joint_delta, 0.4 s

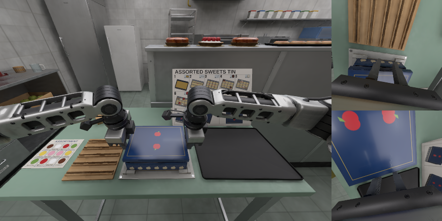R joints 87 39 -86 115 75 -90 -9, 433 -126 929, 24 -2 -97, 97 -9 24, 32. L joints 86 35 -85 109 74 -90 -22, 454 109 931, 25 0 -97, 97 -9 24, 32. Torso joints 376. Base. Camera 129 -9 1270, 84 -9 -54, -10 -99 0

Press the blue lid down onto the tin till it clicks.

R494496499498494508504499 L495497499502496507506500 B500500500
